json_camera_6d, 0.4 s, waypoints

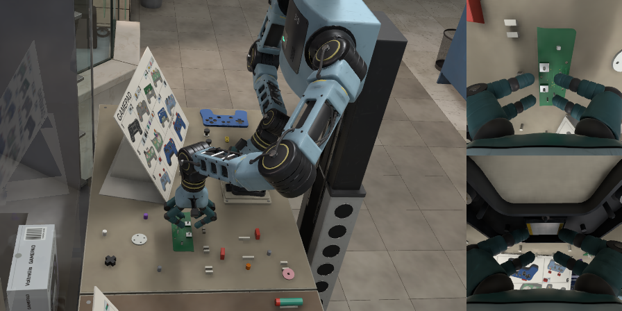R -9 60 1715, -60 69 41, 14 59 -79, 37, tips 19 -27 112, 19 26 110, -19 21 107, -19 -21 107. L -117 182 1520, -12 80 58, -98 -2 -17, 23, tips 19 20 110, 19 -20 110, -19 -20 110, -19 20 110. Base. Camera 1069, 12 -80 -58
{"right": {"position": [-0.009, 0.060, 1.715], "rotation": [0.787, 0.422, 0.451, 0.137, 0.593, -0.793], "gripper": 0.037, "thumb": [0.019, -0.027, 0.112], "index": [0.019, 0.026, 0.110], "middle": [-0.019, 0.021, 0.107], "ring": [-0.019, -0.021, 0.107]}, "left": {"position": [-0.117, 0.182, 1.520], "rotation": [0.126, 0.594, -0.795, -0.985, -0.023, -0.173], "gripper": 0.023, "thumb": [0.019, 0.020, 0.110], "index": [0.019, -0.020, 0.110], "middle": [-0.019, -0.020, 0.110], "ring": [-0.019, 0.020, 0.110]}, "base": [0.000, 0.000, 0.000]}

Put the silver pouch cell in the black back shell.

{"right": {"position": [-0.009, 0.057, 1.713], "rotation": [0.785, 0.423, 0.453, 0.136, 0.595, -0.792], "gripper": 0.040, "thumb": [0.019, -0.026, 0.111], "index": [0.019, 0.030, 0.114], "middle": [-0.019, 0.025, 0.109], "ring": [-0.019, -0.026, 0.110]}, "left": {"position": [-0.117, 0.182, 1.520], "rotation": [0.127, 0.595, -0.794, -0.984, -0.022, -0.174], "gripper": 0.023, "thumb": [0.019, 0.020, 0.110], "index": [0.019, -0.020, 0.109], "middle": [-0.019, -0.020, 0.109], "ring": [-0.019, 0.020, 0.109]}, "base": [0.000, 0.000, 0.000]}
